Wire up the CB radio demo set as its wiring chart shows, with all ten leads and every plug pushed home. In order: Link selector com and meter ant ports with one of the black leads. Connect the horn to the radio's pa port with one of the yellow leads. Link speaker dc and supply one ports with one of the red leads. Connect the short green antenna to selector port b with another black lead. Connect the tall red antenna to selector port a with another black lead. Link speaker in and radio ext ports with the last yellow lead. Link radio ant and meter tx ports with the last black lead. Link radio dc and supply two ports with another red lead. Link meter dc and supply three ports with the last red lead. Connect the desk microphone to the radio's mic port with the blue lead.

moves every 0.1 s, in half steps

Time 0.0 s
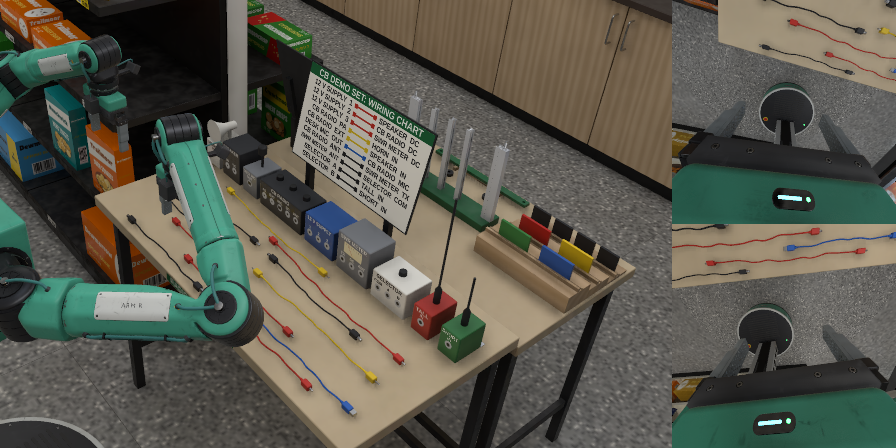C537 R444752570500600500571500429110e475738493 L388752649500600500571500429110e317737693

R497498499 L497498499
hold
L497500499
Re501498502 Le501500502
R497500499
Re501494497 Le499496503
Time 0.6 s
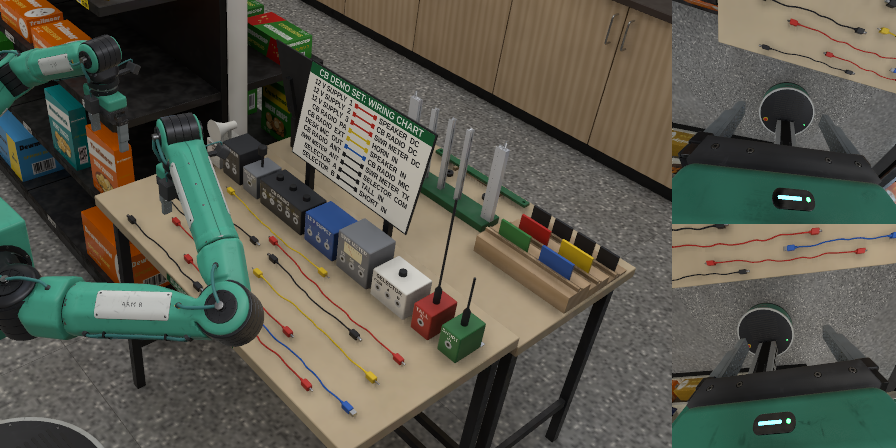C537 R444752570500600500571500429110e475737493 L388752649500600500571500429110e317737694

hold
Re501490497 Le497492503
Re501488497 Le497492503
Re500484496 Le495490504
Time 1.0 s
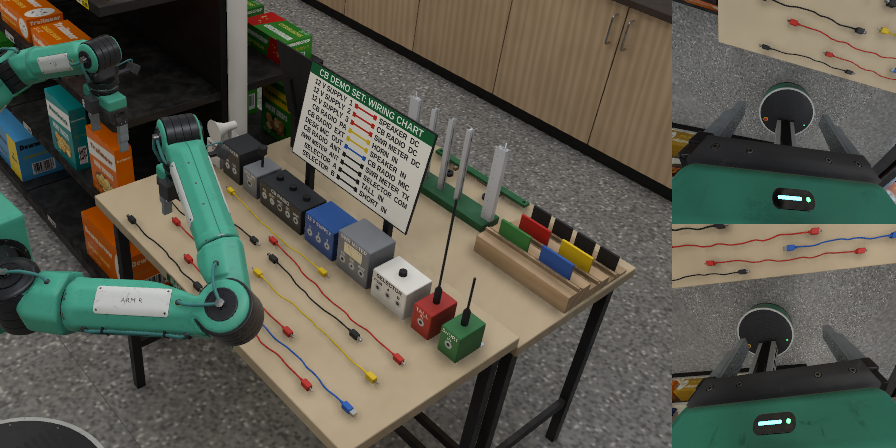C537 R444752570500600500571500429110e476735491 L388752649500600500571500429110e317735694

Re500486496 Le497492503
Re500486496 Le497490503
Re500484496 Le495488504
Re502482495 Le495488504
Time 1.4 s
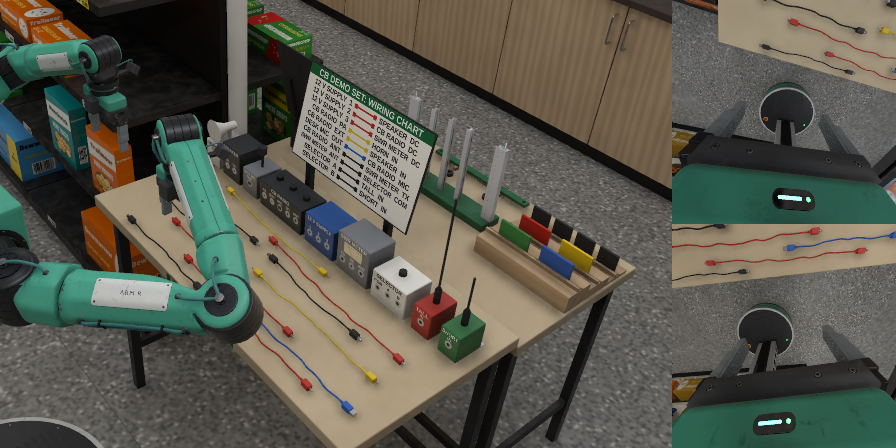C537 R444752570500600500571500429110e476732490 L388752649500600500571500429110e316732695

Re501480493 Le495486504
Re500480494 Le495486504
Re500480496 Le494486502
Re500480496 Le494486502
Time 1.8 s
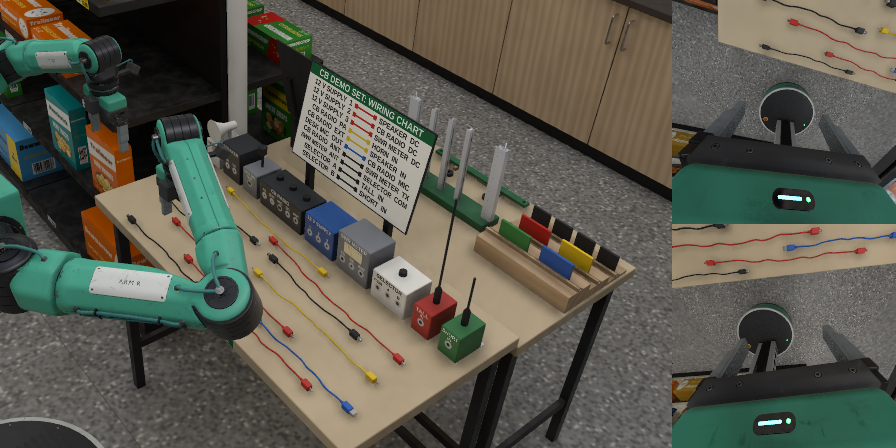C537 R444752570500600500571500429110e476727488 L388752649500600500571500429110e314729696

Re500480496 Le494488502
Re500482496 Le494488502
Re500482496 L497500499e496486502
Re501480497 Le496486502
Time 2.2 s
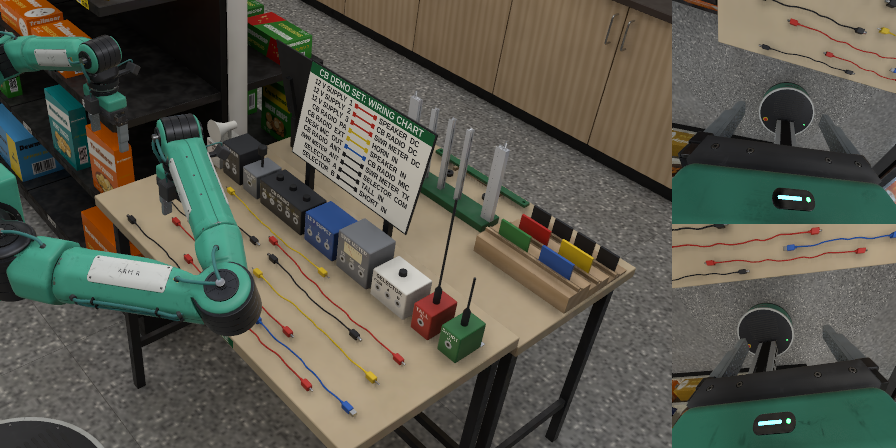C537 R444752570500600500571500429110e475723486 L388752649500600500571500429110e313726696

Re500476496 Le494484502
Re500474496 Le494482502
Re500474496 Le494480500
Re500472496 Le494480500
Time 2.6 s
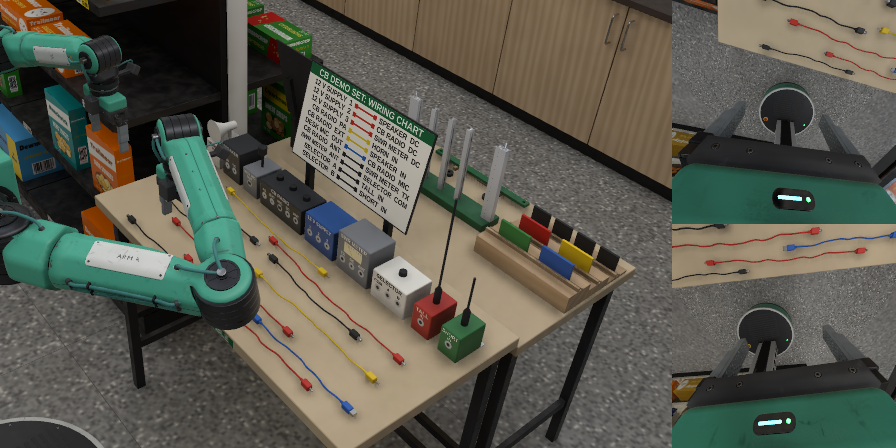C537 R444752570500600500571500429110e475717485 L388752649500600500571500429110e312721696

Re498472496 Le494480500
Re498472496 Le494480500
Re499472498 Le494480500
Re499476498 Le496482500
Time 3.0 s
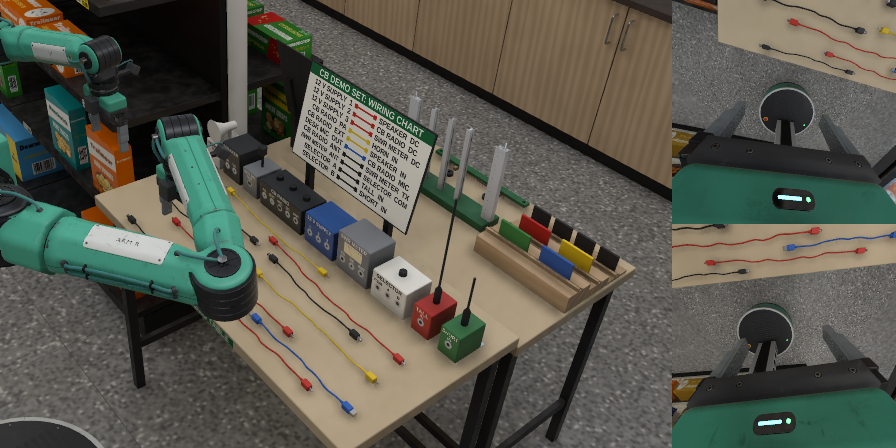C537 R444752570500600500571500429110e475711483 L388752649500600500571500429110e311717697

Re500478500 Le496482500
Re500478500 Le497484499
Re500480500 Le497486499
Re500482500 Le497486499
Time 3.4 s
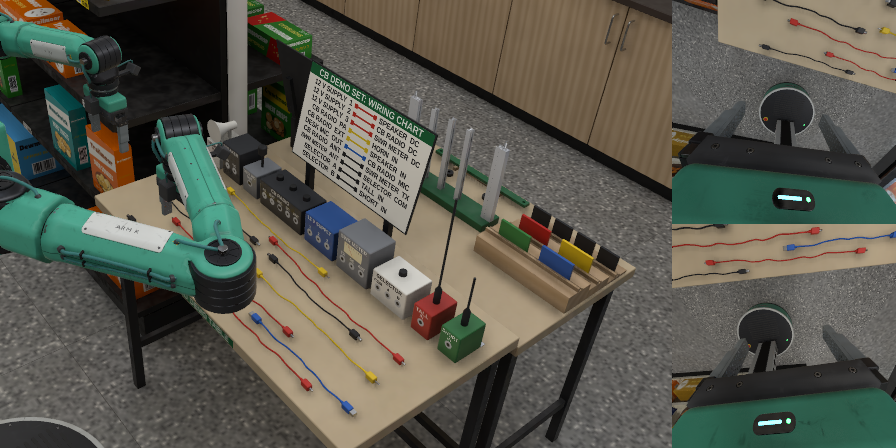C537 R444752570500600500571500429110e475706483 L388753649500600500571500429110e310713696

Re501482502 L497496499e495486498
Re498478501 Le497484497
Re498472501 Le495480498
Re499472503 Le495478498
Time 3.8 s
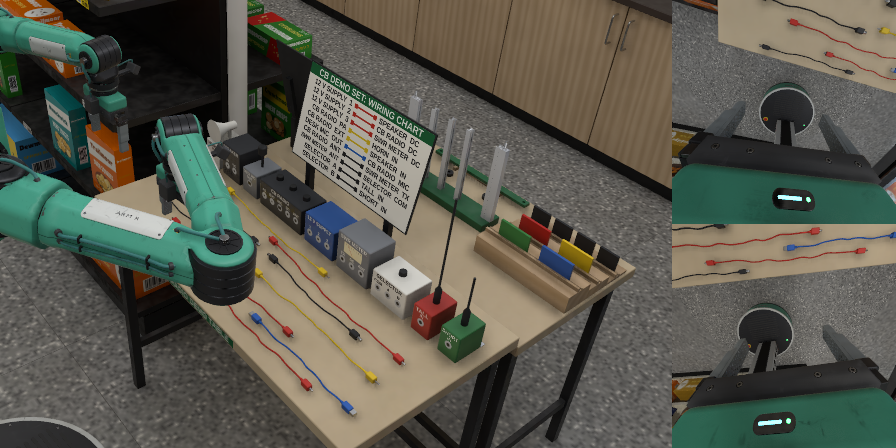C537 R444752570500600500571500429110e474701482 L388752649500600500571500429110e309709696

Re499474503 Le497478497
Re499478503 Le497482497
Re499482503 Le497486499
Re500484504 Le497486499
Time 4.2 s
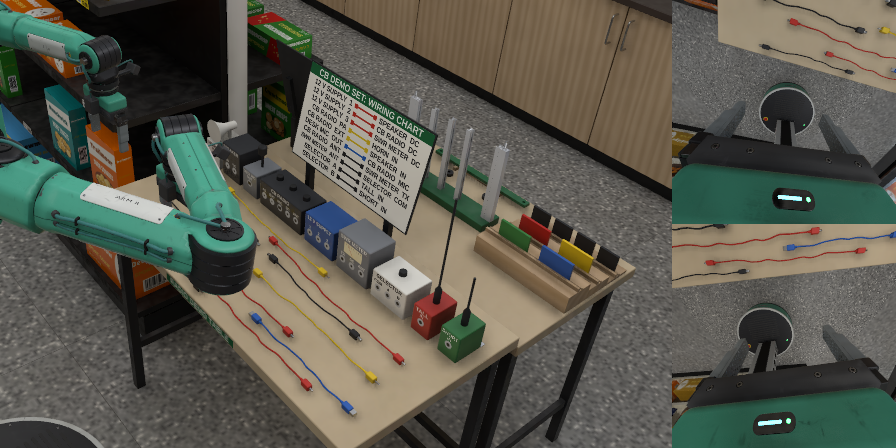C537 R444752570500600500571500429110e474696482 L388752648500600500571500429110e308705696

Re500484504 Le499488498
Re500486504 Le499488498
Re500490504 Le499492498
R497496499e500490504 L498496501e499492498
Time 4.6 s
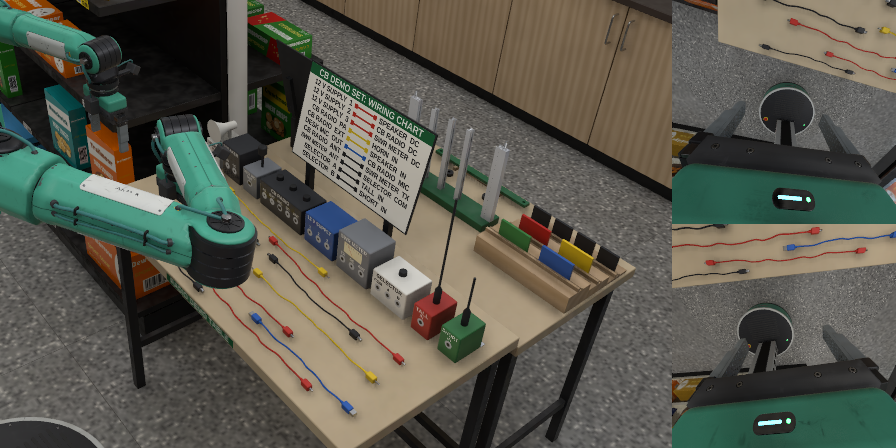C537 R444752570500600500571500429110e474693482 L388752648500600500571500429110e308702695

Re500492504 Le499494498
hold
hold
hold
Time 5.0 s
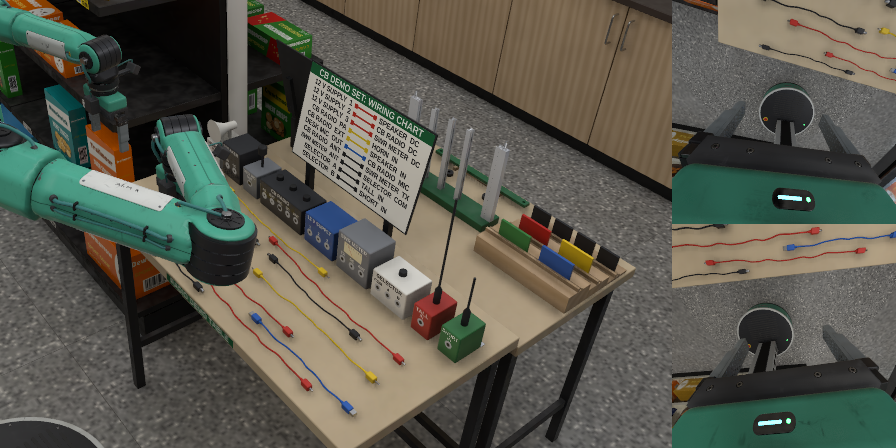C537 R444752570500600500571500429110e474692482 L388752649500600500571500429110e307702695

hold
hold
B503499501
B511494505
B522488509
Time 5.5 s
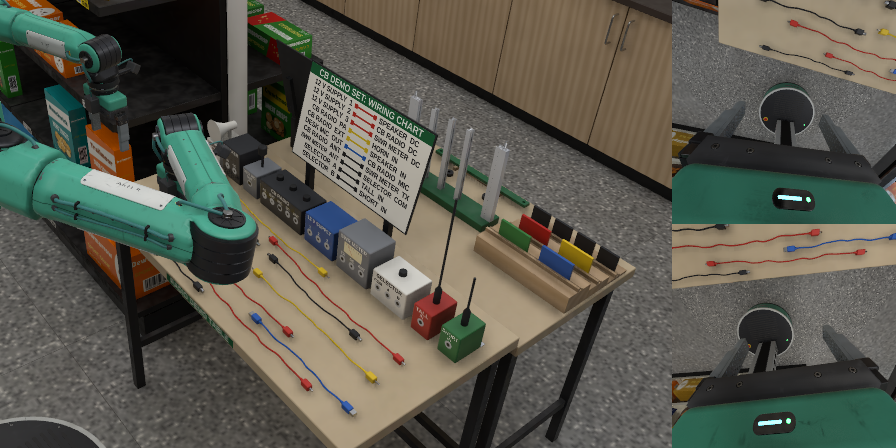C537 R445751571500600500571500430110e476692483 L388752649500600500571500430110e308702696

B532482514
L509502501 B541478517
R504500500 B547476520
B550474521
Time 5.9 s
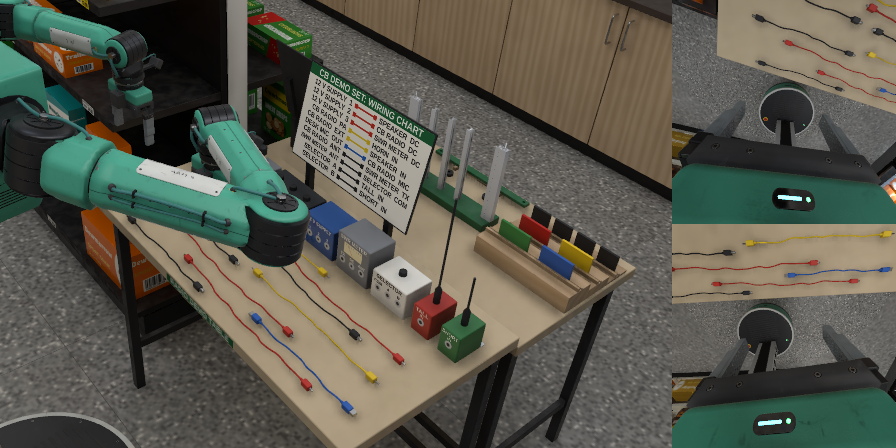C537 R463752583500600500574500433110e497692497 L402752659500600500574500433110e319702700

B549474521
B547475520
B540479518
B532483514
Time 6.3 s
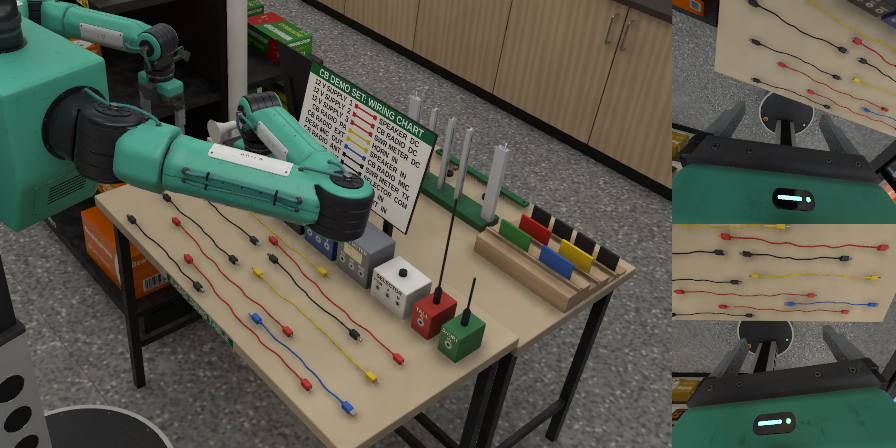C537 R480752597500600500578500437110e521692514 L416752669500600500578500437110e331702707

B522489509
B510495504
hold
hold
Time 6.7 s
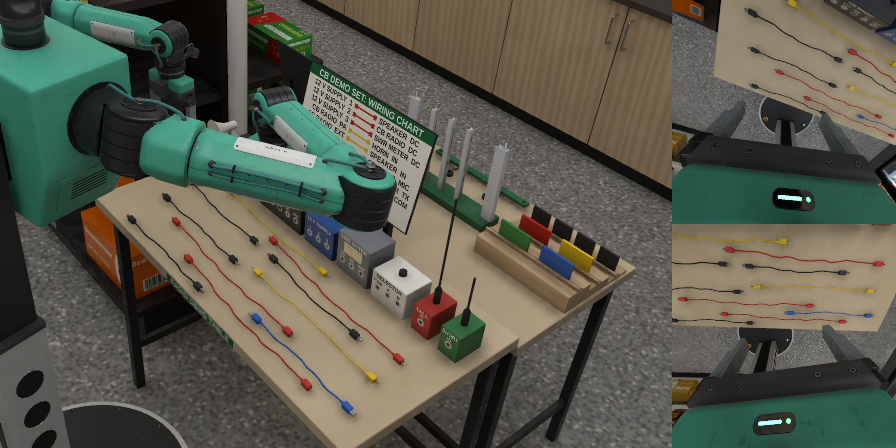C537 R487752603500600500579500439110e528692520 L421752674500600500579500439110e334701709

hold
hold
hold
hold
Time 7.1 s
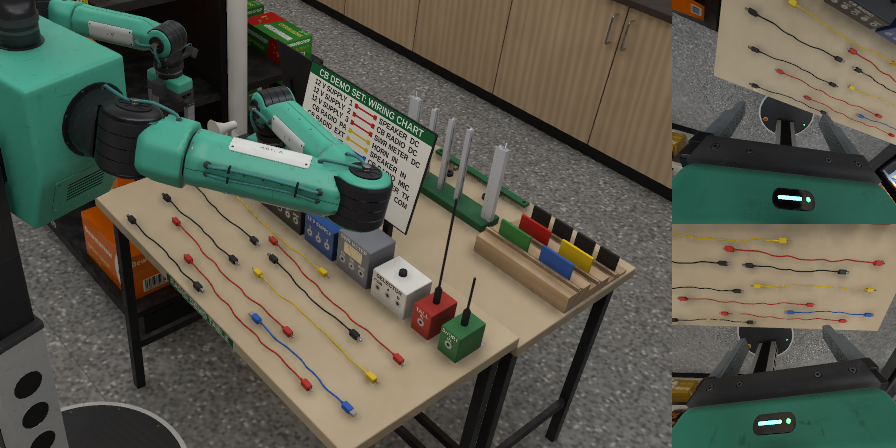C537 R487752603500600500579500439110e527692520 L421752674500600500579500439110e334702709

hold
hold
R491510510502510499500 L495510509502494499500
R491524525503520497500 L498524520503486497500
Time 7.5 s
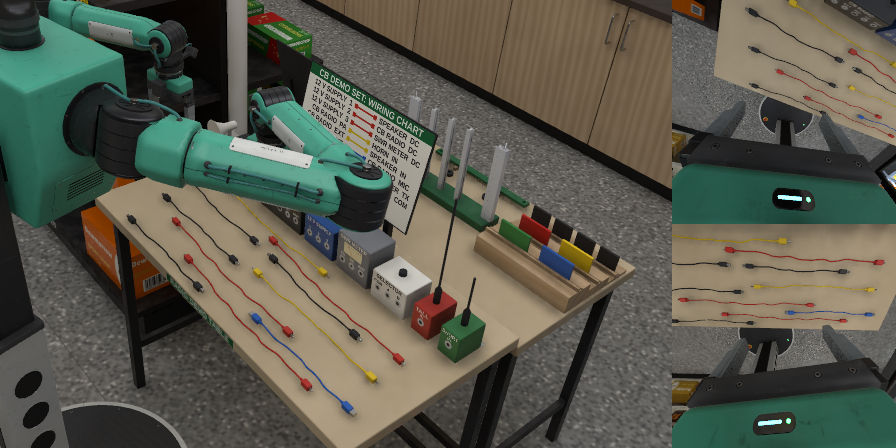C537 R486753604500600500578500437110e528692520 L420753674500600501580500440110e334702709

R487534538503526497500 L498536533505480496500
R481540544505532496500 L499540539505476496500
R480544545506536493500 L498544542506474498500
R481544542504536494500 L497544540507474497500
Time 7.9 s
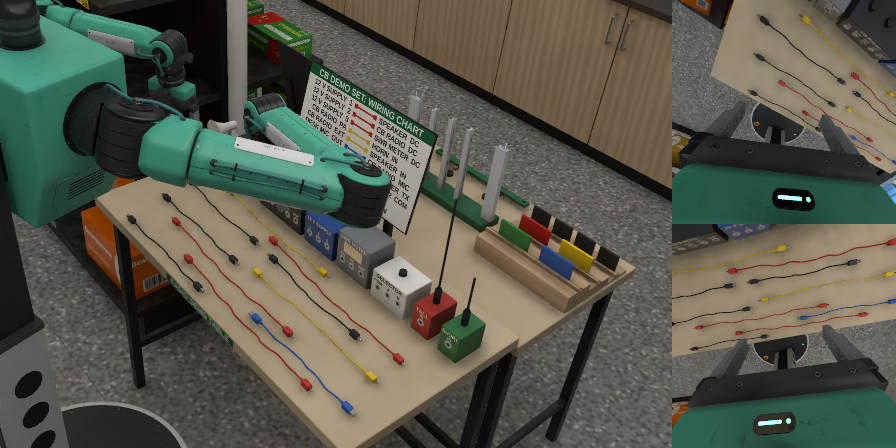C537 R484760612503600502564500423110e528698531 L421761681502600503588500453110e331706708

R481542544504536494500 L499542539507474497500
R483542544504536494493 L499544539507476497493
R484544545504536494500 L498544542507476497500
R484544545503534492488 L495544541507474497488
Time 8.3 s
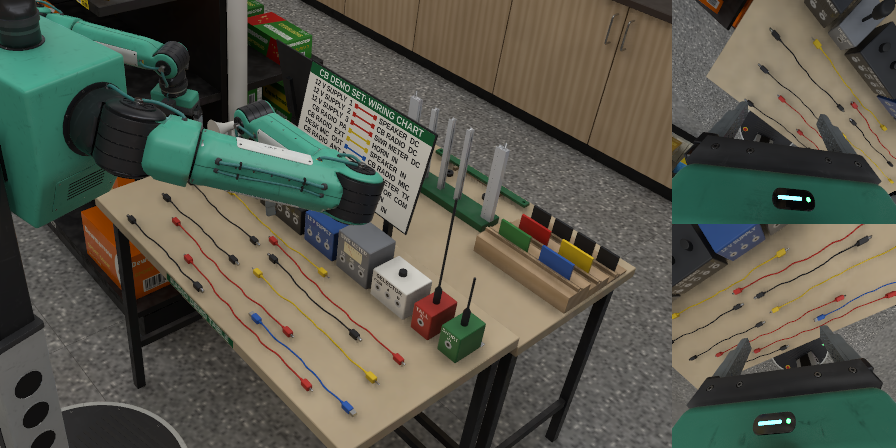C537 R480771623509600503537500407103e525707543 L421772691502600510596501473103e329710707

R484542545503534492500 L497544540507474497500
R484542545503536492488 L498544542507476497488
R487542547503536492500 L500542541508476499500
R487544547501536493488 L497542540508474499488
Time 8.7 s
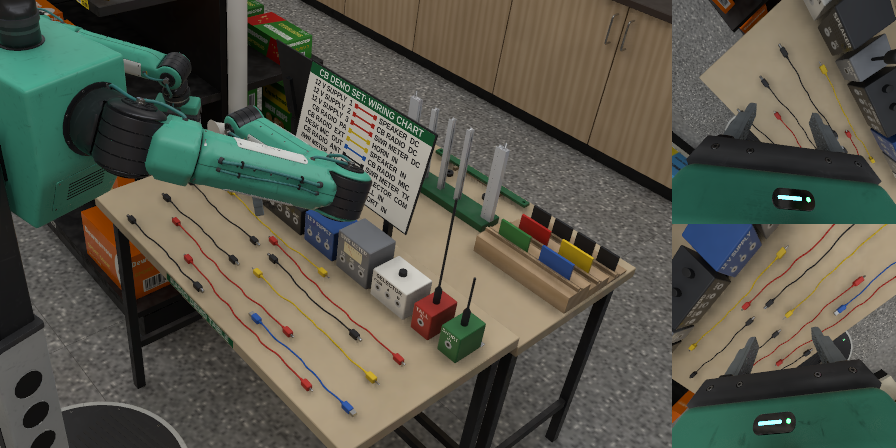C537 R477781633515599501511500401079e521715556 L420782701501599515600500492079e328713705

R488544546501536493500 L497542540506474500500
R488544546501534493488 L497542540506474500488
R488544544500534494500 L496544538509476501500
R490544543500536494489 L498546538509476501488
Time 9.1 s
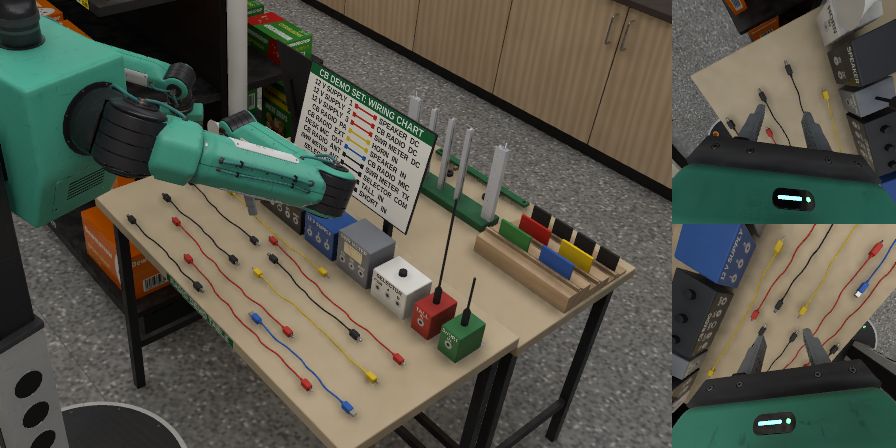C537 R475791644520598496484499401055e514722568 L420792710497598520599500511055e330718704

R489546541499536492500 L498546538507474501500
R490548539499534492488 L499548535507474501489
R492552533500534494500 L499550530507476501500
R493554531500536494500 L501552528507476501500
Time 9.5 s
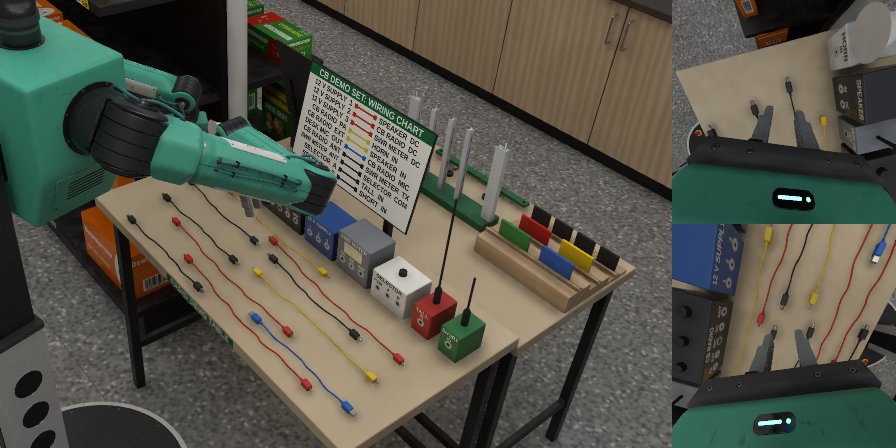C537 R473803653523597489458499409032e504730579 L420803718492597524595501530032e335723702

R494556526498536494500 L499554524507474501500
R496556523498534494500 L498556520507474501500
R498554522497534493500 L499552518508476503500
R499550520497534493503 L500548515508476503503
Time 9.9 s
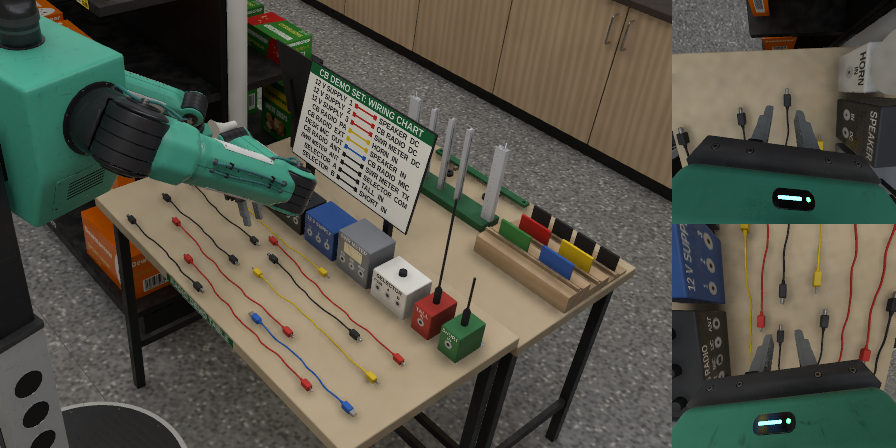C537 R472814658523595481438499422032e494736587 L420814723486596526589501546032e342729698

R500538515498532494500 L501538513507476501500
R499528509497528497495 L499528509505480502496
R500514504499516498500 L502512504503490503500
L500502500
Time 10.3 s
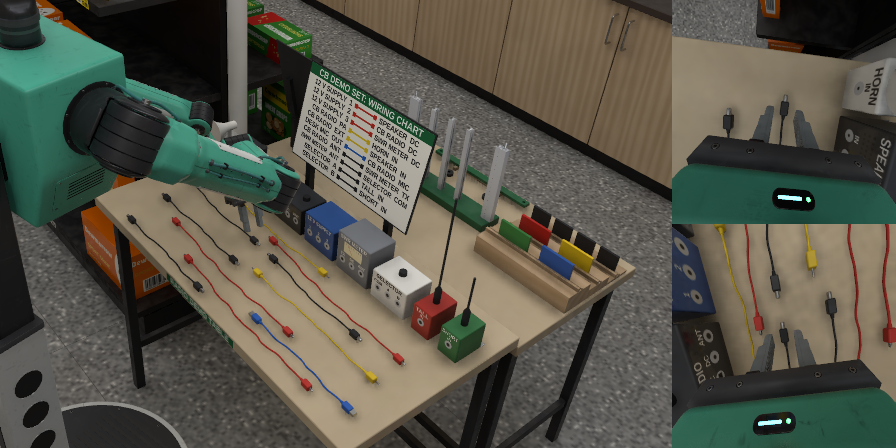C537 R472822661521594473421500438030e487739592 L420822726479594527580500560030e348732695

R499498498
R498498496500500500500
hold
hold
hold
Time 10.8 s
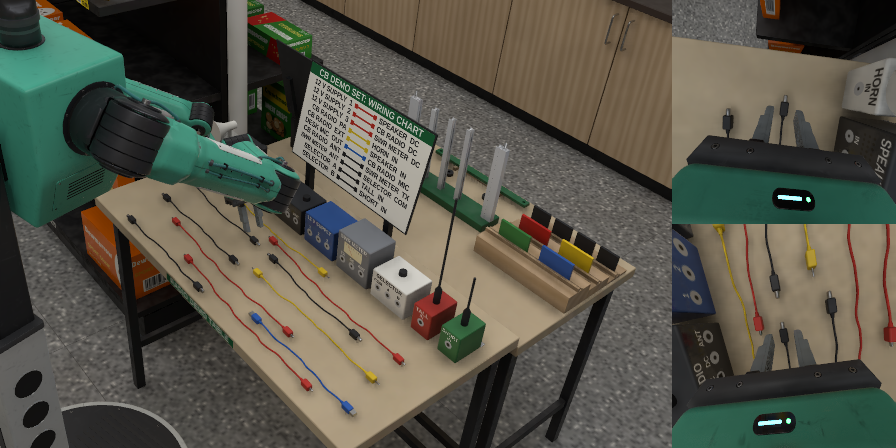C537 R472822661521594473421500438030e487739592 L420822726479594527580500560030e347732695

hold
R499496498 L500496496
L500494496
R501496497
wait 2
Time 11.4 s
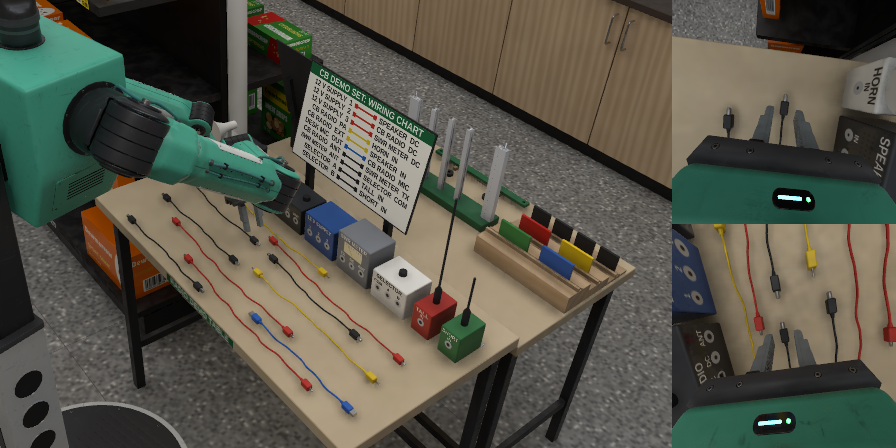C537 R472822661521594473421500438030e487739592 L420822726479594527580500560030e347732695

hold
R498522501500500500496 L498522501500494500496
R497546503 L499546503501492497500
R497550503 L499548503502494499500
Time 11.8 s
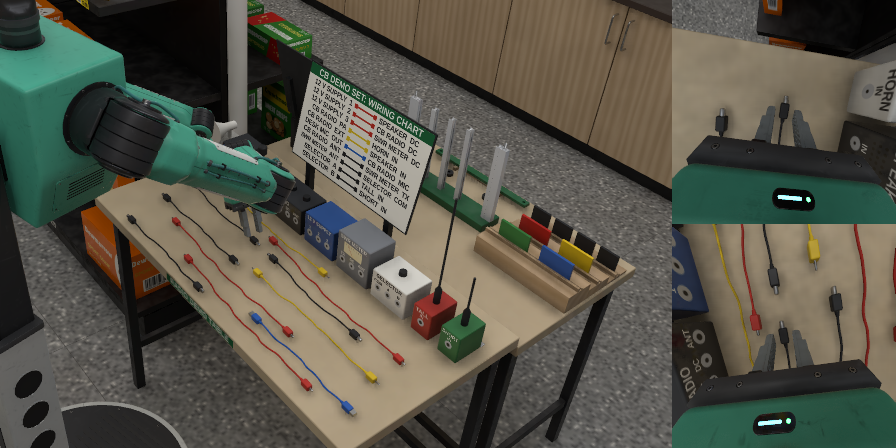C537 R472828662521594473421500438026e484740593 L420828727479594527578500563026e349734693

R499538498 L500536500
R500518496 L501518497500500500500
R501504497
hold
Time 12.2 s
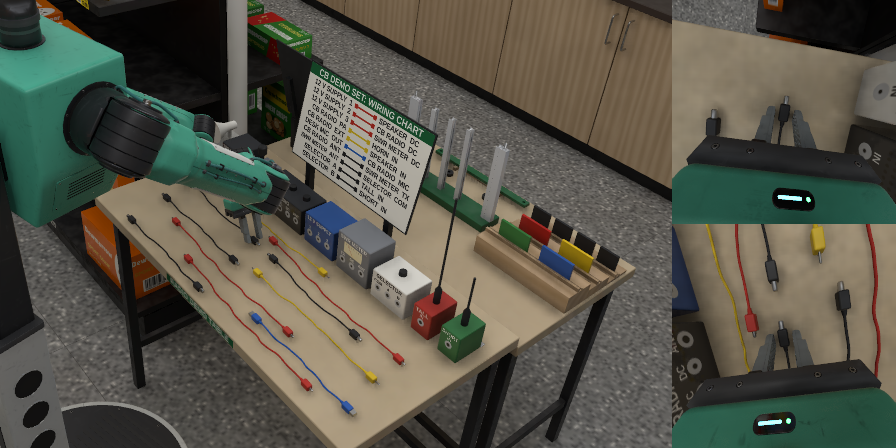C537 R472832662521594473421500438026e481742594 L420832727479594527578500563026e352736691

hold
R499498498500500500474 L497498499500500500474
hold
hold
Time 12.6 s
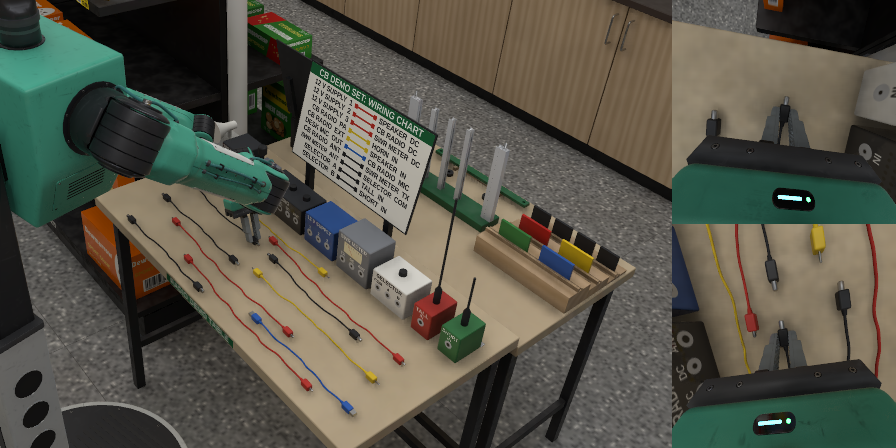C537 R472832662521594473421500438014e481742594 L420832727479594526578500563014e352736691

hold
R498494496 L499494498
R499482498 L499482498
R501468497502498499500 L499466498500502500500
R502458495500488500500 L498456496500510500500
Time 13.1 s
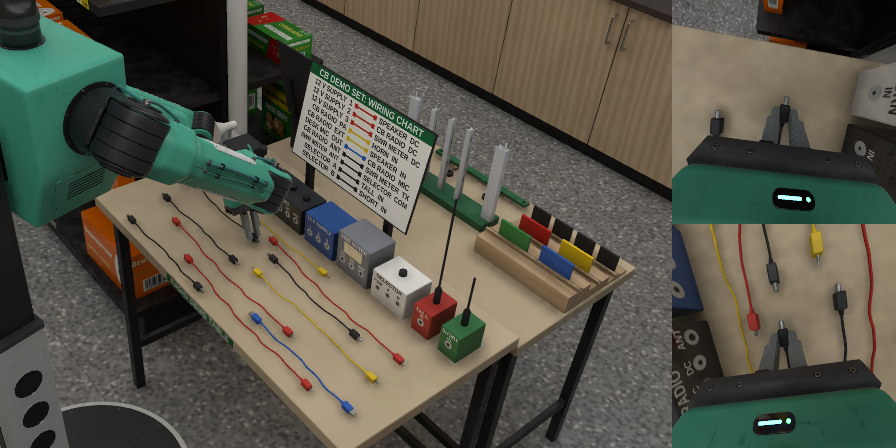C537 R472829662521594473422500438014e483741593 L420829727479594527578500563014e350735692

R503454490500478500500 L499452492500520500500
R501450482500470500500 L500450483500530500500
R504448472500464500500 L504448472500534500500
R506454463498462501500 L510454457500536500500
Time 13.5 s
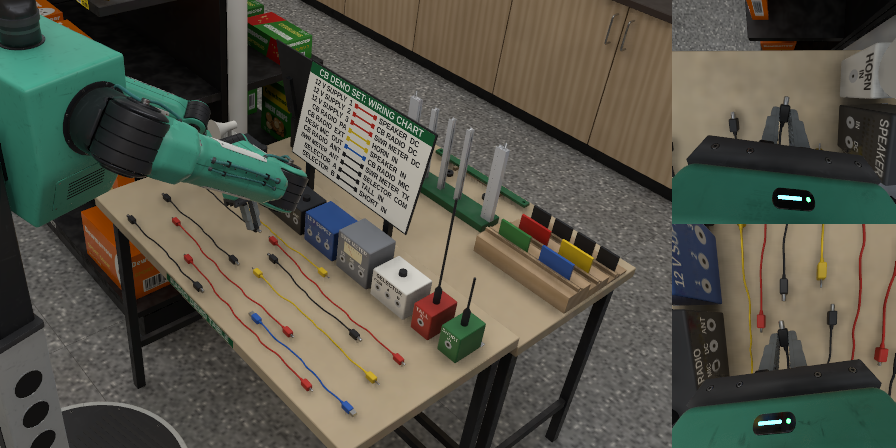C537 R472819659527594479437501422014e492736589 L420819724485594530589500546014e343729697

R509462458498462501500 L516462448500536500500
R510470455500462500500 L519470440501536502500
R507476454500462500500 L524476432501536502500
R505482455498464501500e532488463 L527482428500536500500
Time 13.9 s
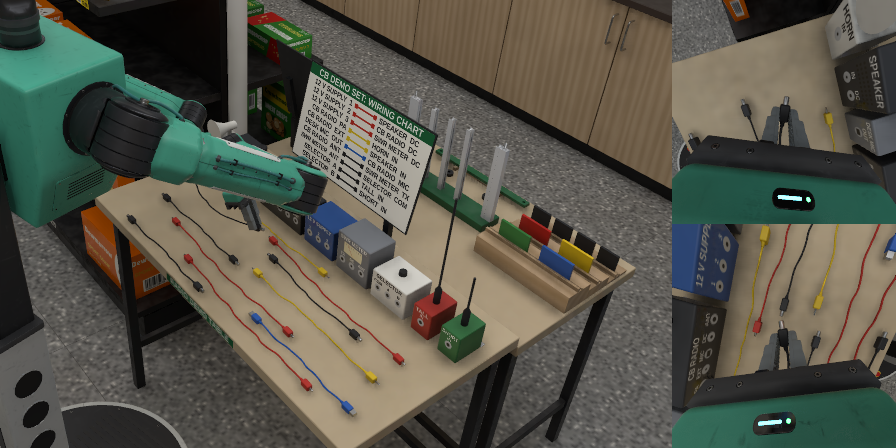C537 R474812650532594488462501407014e502731580 L424812711493594534598500520014e341726699

R503488455498464501500 L529486428500538500500
R502492458500462500500 L531490427500538500500
R503494460500462500500 L533494422500536500500
R501498461500462500500 L534496419500536500500
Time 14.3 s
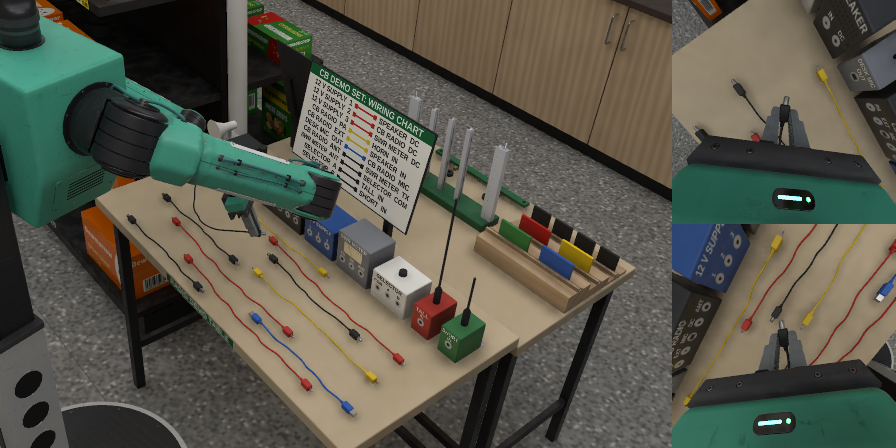C537 R475810642534594496486500401014e509728572 L430810698502594535600500495014e345726699

R500498463500462500500 L536498418500536500500e527514487
R498498464500462500500 L535498417498536501500e533514485
R497498467500462500500 L535498417500536500500
R497498467500462500500 L538498418499536498500
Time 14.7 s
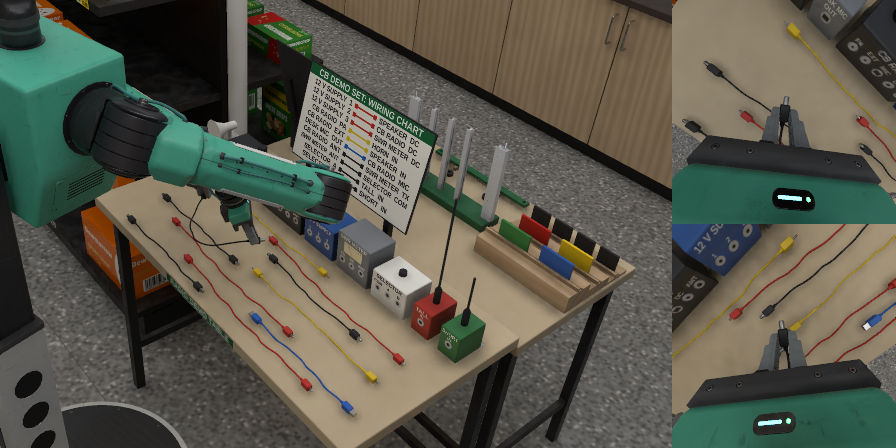C537 R475810633533594507519500402014e514724565 L439810678512594532593500465014e352729696

R499498466500462500500 L538498418499536498500
R499498466500462500500 L540498417500536500500
R498498468500462500500 L538498418500536500500
R497500471500464500500 L535498421500536500500
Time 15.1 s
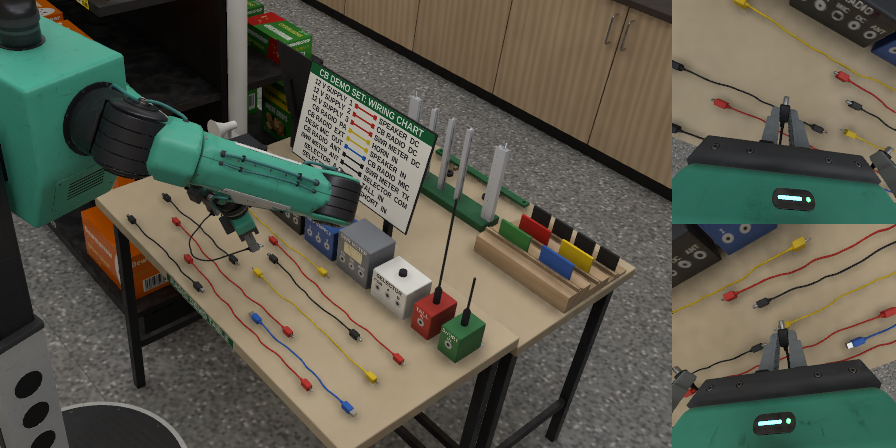C537 R475810626530594516546500411014e518720557 L448810660521594528580500441014e362730692

R496500476500464500500 L531500427500536500500
R496498480500472500500 L524500443500528500500
R496496484500482500500 L516498459500518500500
R496498491499490498500 L509498479
